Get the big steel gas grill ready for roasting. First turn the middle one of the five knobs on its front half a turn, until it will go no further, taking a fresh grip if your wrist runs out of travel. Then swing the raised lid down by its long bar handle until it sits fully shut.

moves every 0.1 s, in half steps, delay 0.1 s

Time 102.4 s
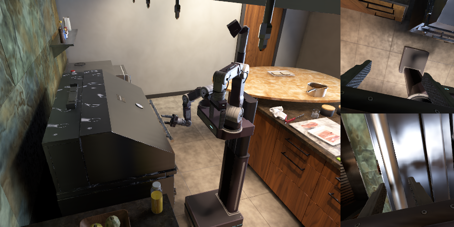C528 R482757715409469473471595491058e545714733 L567667542500600499472500596110e606605592

R533506521505500483500
R533502523506500481519
R533502523505498483500
R530502518504498487506
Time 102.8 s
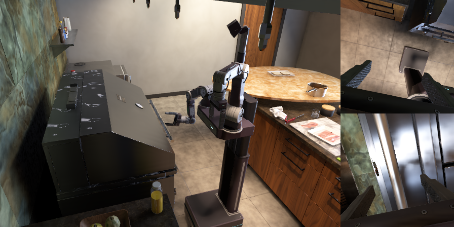C528 R490759719406480473481598494104e553709740 L567667542500600499471500596110e606605592

R524502512503500490500
R517502507
R510502503
R506502502
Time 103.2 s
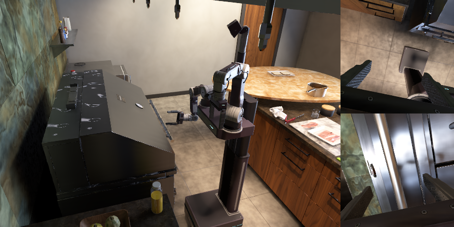C528 R495760722405487472488599496110e559704745 L567667543500600499472500596110e606605592

hold
hold
hold
hold
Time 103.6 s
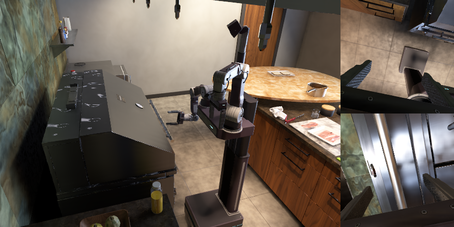C528 R496760723405487472488599496110e560705745 L567667542500600499472500596110e606605592

hold
hold
hold
hold
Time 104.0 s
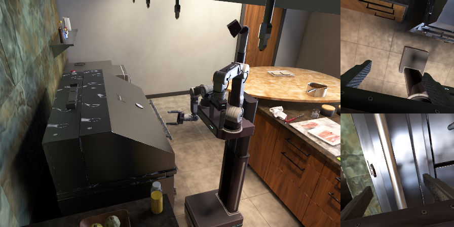C528 R496760723405487472488599496110e560705745 L567667542500600499472500596110e606605592

hold
hold
hold
hold
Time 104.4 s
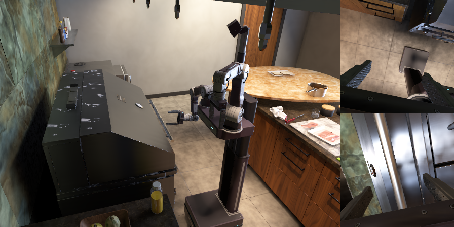C528 R496760723405487472488599496110e560705745 L567667542500600499472500596110e606605592

done
